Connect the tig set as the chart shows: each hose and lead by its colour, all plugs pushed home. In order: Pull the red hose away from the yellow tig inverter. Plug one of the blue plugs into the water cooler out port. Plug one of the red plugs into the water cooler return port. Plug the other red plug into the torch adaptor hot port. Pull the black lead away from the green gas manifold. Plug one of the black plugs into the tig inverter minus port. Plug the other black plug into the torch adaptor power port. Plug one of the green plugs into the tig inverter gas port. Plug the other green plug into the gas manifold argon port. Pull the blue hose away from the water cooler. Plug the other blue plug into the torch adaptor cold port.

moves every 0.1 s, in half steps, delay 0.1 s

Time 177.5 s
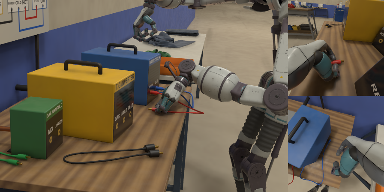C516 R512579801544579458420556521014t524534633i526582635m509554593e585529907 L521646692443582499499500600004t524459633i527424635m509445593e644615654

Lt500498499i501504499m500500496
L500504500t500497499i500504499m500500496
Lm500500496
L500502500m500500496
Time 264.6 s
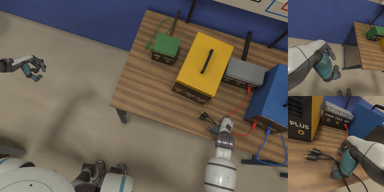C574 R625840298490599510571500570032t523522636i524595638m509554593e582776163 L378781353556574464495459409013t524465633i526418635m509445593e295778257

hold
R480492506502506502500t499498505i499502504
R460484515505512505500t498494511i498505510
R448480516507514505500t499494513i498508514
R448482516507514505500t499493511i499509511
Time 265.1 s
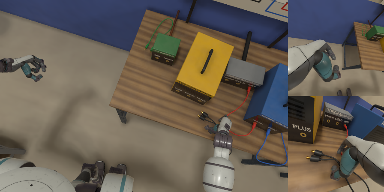C574 R621838299488599512574500567037t522519642i523598643m509554593e580779163 L378781353556574464495459409013t524465633i526418635m509445593e295778257

R446484516505516505500t501490507i500508506
R447486518505516505500t501494503i500505502
R447490518507514505500t502496501e472534509
R446498518507514505500t501497500e468536508
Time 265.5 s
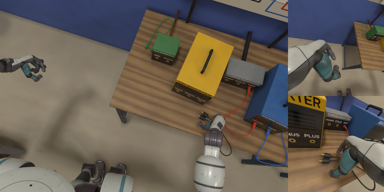C574 R610834303487597519581500558053t522508653i521609655m509554593e573787164 L378781353556574463495459409013t524465633i526418635m509445593e295778257

R444500517507516505500t498498500e461542511
R444504517507516505500e457544512
R446506516507514504500e457542512
R452506517507512504500e459540512
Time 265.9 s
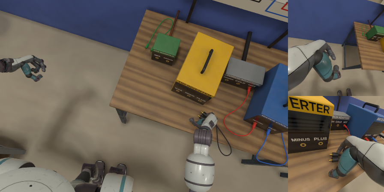C574 R600834306486596525587500550056t522506654i521610655m509554593e565796166 L378781353556574464495459409013t524465633i526418635m509445593e295778257

R461508513506510503500e465532511
R474504509504508503500e476522509
R487500506e489510506
Re496504501
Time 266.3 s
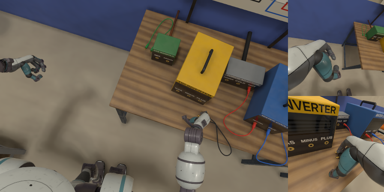C574 R590835310486594531591500542056t521506653i521610655m509554593e558802168 L378780353556574464495459409013t524465633i526418635m509445593e295778257

R500500500
R500502498500500500500
hold
hold
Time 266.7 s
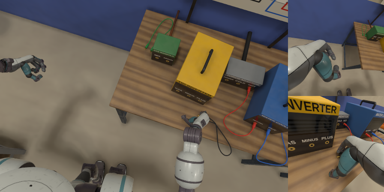C574 R590835310486594531591500541056t521506653i521610655m509554593e557803168 L378781353556574464495459409013t524465633i526418635m509445593e295778257

R500500502493498496500
R499500506483496495500
R498498510473494491500
R498498510467492490500
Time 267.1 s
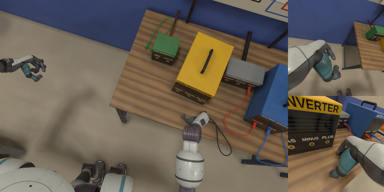C574 R589835310487596526591501543056t521506653i521610655m509554593e560802171 L378781353556574464495459409013t524465633i526418635m509445593e295778257

R500498508467492490500e555472554
R501498506471492490500e547474550
R499500506475494491500
R499502504481496492500
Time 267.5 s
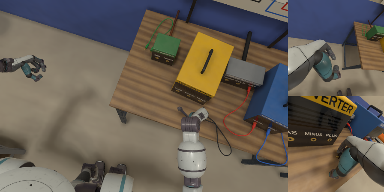C574 R590835311494600504588503547056t521506653i521610655m509554593e570797181 L378781353556574463495459409013t524465633i526418635m509445593e295778257

R502508502487496495500
R502516502492498498500
R500522502496500499500
R502522500498500498500
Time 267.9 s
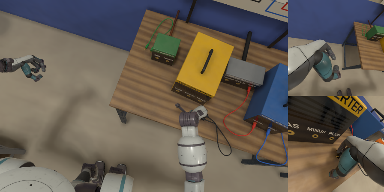C574 R590837311498600493587505549056t521506653i521610655m509554593e573796187 L378781353556574463495459409013t524465633i526418635m509445593e295778257

R506516503500502500500
R511508506502506500500
R514502511504508501500
R516500511506508503500
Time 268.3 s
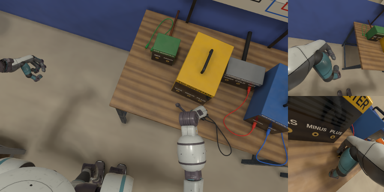C574 R591840312498600493588505547056t521506653i521610655m509554593e572797188 L378781353556574464495459409013t524465633i526418635m509445593e295778257

R518500514506506503500
R518500512506506503500
R520498510506508501500
R520498510506506501500e503498507
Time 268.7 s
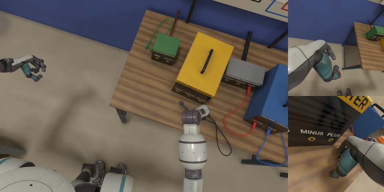C574 R594841315496600496590505543056t521506653i521610655m509554593e571798190 L378781353556574464495459409013t524465633i526418635m509445593e295778257

R520500510504506501500
R521500508
R523500507502504500500
R522498504504504501500
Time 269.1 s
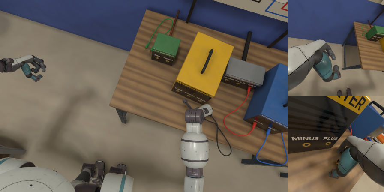C574 R599840317495600499592505539056t521506653i521610655m509554593e571798191 L378781353556574464495459409013t524465633i526418635m509445593e295778257

R518494502506502501500
R513488498506500503500
R503476494507496504500
R498468491511492504500
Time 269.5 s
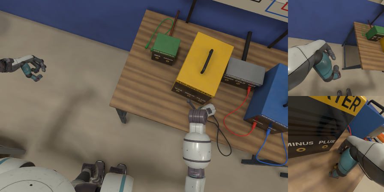C574 R603839317493600503592505538056t521506653i521610655m509554593e571798191 L378781353556574464495459409013t524465633i526418635m509445593e295778257

R499464484515488505500
R507468477517484507500
R518476469519480508500
R532482461520476510500
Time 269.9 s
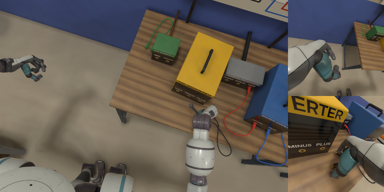C574 R602832315489599511589505546056t521506653i521610655m509554593e572796182 L378781353556574464495459409013t524465633i526418635m509445593e295778257

R539488457522474511500e502466417
R544490454524474513500
R543492456522476512500
R540492461520478512500
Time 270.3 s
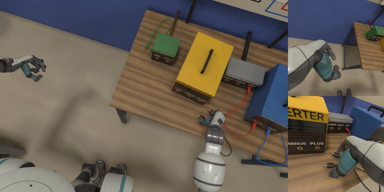C574 R608829308480596522580503560056t521506653i521610655m509554593e573789166 L378781353556574464495459409013t524465633i526418635m509445593e295778256

R532492470516482511500
R525494474513484509500
R520496483509490506500
R513500488505494505500
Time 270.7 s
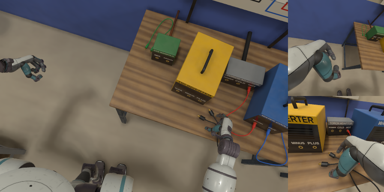C574 R616827300468590530569500573056t521506653i521610655m509554593e574783157 L378781353556574464495459409013t524465633i526418635m509445593e295778256

R505500495
hold
R500500500
hold
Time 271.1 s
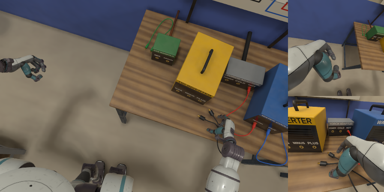C574 R617827298465588531567500575056t521506653i521610655m509554593e574782156 L378781353556574464495459409013t524465633i526418635m509445593e295778257

hold
R493510507502494500500t500502500i500498500
R485518513502488502500t500506500i500494500
R482522517502486502500t500508497i500491494
R484520517502486502500t501510490i501490488
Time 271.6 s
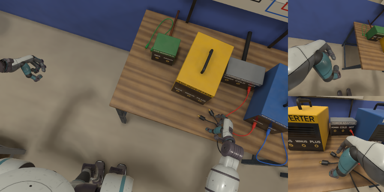C574 R615829300463588530562500578050t521510653i521605655m509554593e575782157 L378781353556574464495459409013t524465633i526418635m509445593e295778257

R482520517502486502500t503510484i503491484
R482518517502486502500t503508483i503492486
R482520517502486502500t501507489i502491492
R482520517504486503500t500508495i501496497
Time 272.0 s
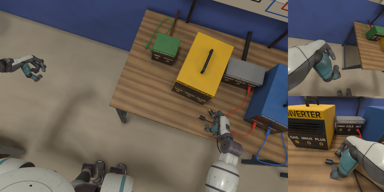C574 R611833304458587527554500584030t525523636i525592636m509554593e576782161 L378781353556574463495459409013t524465633i526418635m509445593e295778257

R483522515502486502500t500504499i501497500
R484522517502486502500t500501500i500497500
R484522517502486502500
R485522515502488502500t500503500
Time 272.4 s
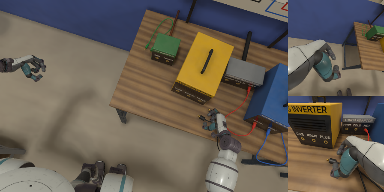C574 R608838307454586523545499589022t524528633i525586635m509554593e578784166 L378781353556574464495459409013t524465633i526418635m509445593e295778257

R487524512502490502500t500502500i500499500
R490524510502492502500t501505499i501496499m500500497
R493526505t500501500i500501500m500501500
R498524502i500501500m500500501
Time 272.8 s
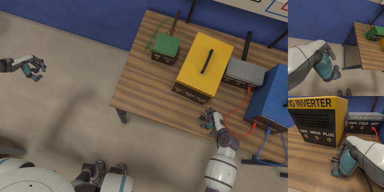C574 R605843310451585521538499592017t524531633i526583634m509554591e577786170 L378781353556574463495459409013t524465633i526418635m509445593e295778257

R500516498m500500502
R500506498
R500500500
hold
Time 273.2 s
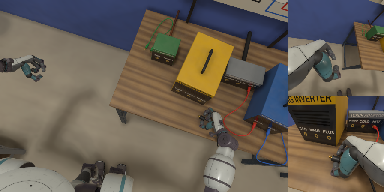C574 R605846309451585521538499592019t524530633i526585635m509554593e576787171 L378781353556574464495459409013t524465633i526418635m509445593e295778257

hold
R500504500
R500508500
R500510500
R502510500
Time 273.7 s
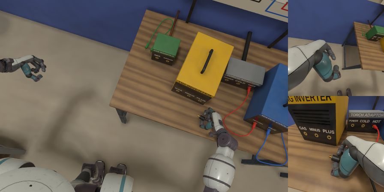C574 R604847309451585521538499592019t524530633i526585635m509554593e576788171 L378781353556574464495459409013t524465633i526418635m509445593e295778257

R502510500498500500500
R500512500
R500500500500500500500
hold
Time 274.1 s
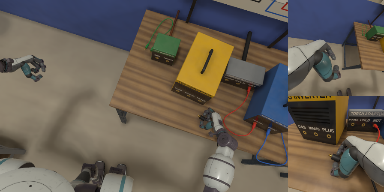C574 R605848309451585520538500592019t525530633i526585635m509554593e576788172 L378781353556574464495459409013t524465633i526418635m509445593e295778257

Rt499500500
hold
hold
hold
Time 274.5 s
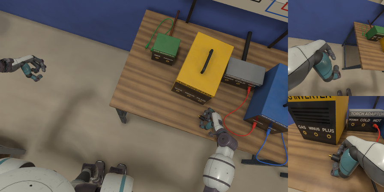C574 R605848309451585520538500592019t524531633i526585635m509554593e576788172 L378781353556574464495459409013t524465633i526418635m509445593e295778257

hold
Rt500503500i500497500
Rt500505500i500496500
Ri500496500
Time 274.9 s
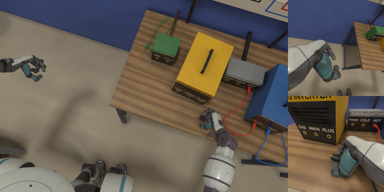C574 R605848309451585520538500592018t524531633i526585635m509554593e576788172 L378781353556574464495459409013t524465633i526418635m509445593e295778257

Rt500503500i501496500
Rt500497500i501496501
Ri501496501
Ri500495500
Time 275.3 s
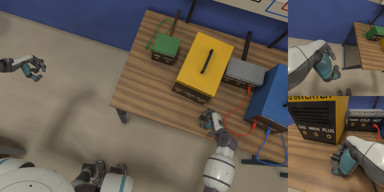C574 R605848309451585521538500592012t524534633i526579635m509554593e576788172 L378781353556574464495459409013t524465633i526418635m509445593e295778257

Ri500495500
Ri500495500
Rt500502500i500498499
R500502500t500506499i501496498m500500497
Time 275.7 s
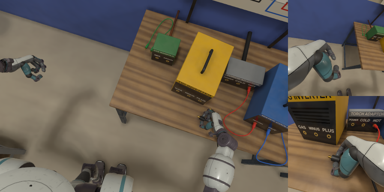C574 R605848309451585520538500592012t524531633i527574636m509554593e576788172 L378781353556574464495459409013t524465633i526418635m509445593e295778257

Rt500509497i501494496m500499496
Ri501493497
Rt500507498i501492497m500500496
R500502500t500506498i501493497m500500496
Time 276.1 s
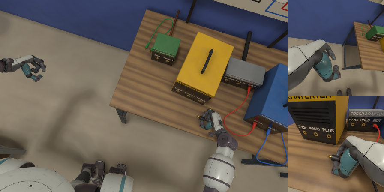C574 R605848309451585520538500592009t525535633i527575636m509554590e576788172 L378781353556574464495459409013t524465633i526418635m509445593e295778257

Rt500505498m500500496
Rt500506498i502492497m500500496
Ri502491496m500500496
Rt500507497m500500496
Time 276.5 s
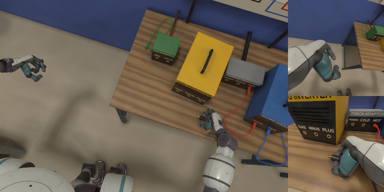C574 R605848309451585520538500592009t525535633i526575636m509554585e576788172 L378781353556574464495459409013t524465633i526418635m509445593e295778257

Rm500500496
Rm500501497
hold
hold
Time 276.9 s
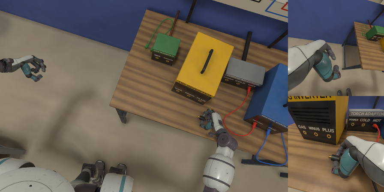C574 R605848309451585520538500592009t525536633i527575636m509555579e576788172 L378781353556574464495459409013t524465633i526418635m509445593e295778257

R504474499t500512496i502486493m500501501
R509448498500502502500t501518492i503480489
R502442500497512504500
R490460500493524507500t503516493i501483490m500500499
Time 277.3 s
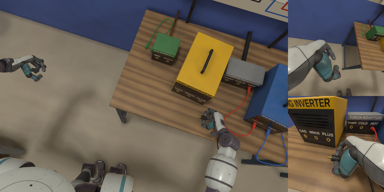C574 R606841309451585521540500592008t523537633i533574636m509556580e577786170 L378780353556574464495459409013t524465633i526418635m509445593e295778257

R479476502492532511500t505517493i496482489
R476490506494534511500t506519492i496480488
R475504505494536511500
R472506507493536513500
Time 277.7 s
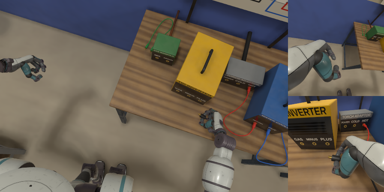C574 R602837310451583528560509580008t523537633i526574636m509556579e577784166 L378781353556574464495459409013t524465633i526418635m509445593e295778257

R470506506493536513500
R468504508494536511500
R466504508494536509500
R464502507494536509500
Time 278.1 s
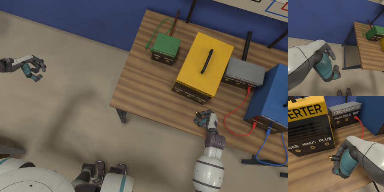C574 R596838312452580537577518561008t523537633i526574636m509556579e569792165 L378781353556574464495459409013t524465633i526418635m509445593e295778257

R462500509494536511500
R459498510494536511500
R459498512494536509500
R459498512494536509500
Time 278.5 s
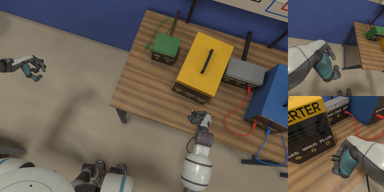C574 R588837314457578546589527537008t523537633i526574636m509556579e557803168 L378781353556574464495459409013t524465633i526418635m509445593e295778257

R459498512494536511500
R461498511494536511500
R463500513492536511500
R465502513492534511500
